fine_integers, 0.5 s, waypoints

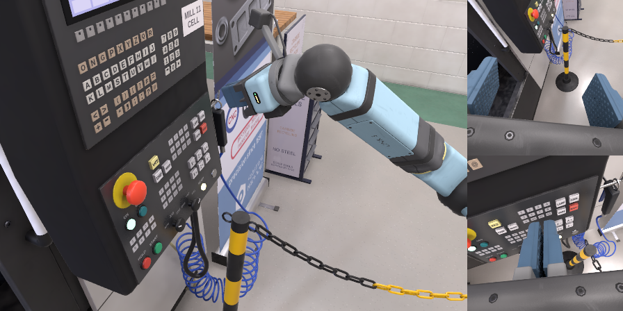R 641 -521 1393, 86 -19 -46, -20 -98 4, 3. L 506 113 1509, 32 -89 -31, -90 -19 -39, 94. Camera 411 -3 1683, 33 -74 -59, -91 -41 0
64102,-52139,139337,25666,-2318,15482,302,50590,11287,150938,15091,-16399,14898,9400

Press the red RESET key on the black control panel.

68319,-58752,127520,25663,-2313,15490,651,50581,11278,150949,15086,-16399,14898,9400
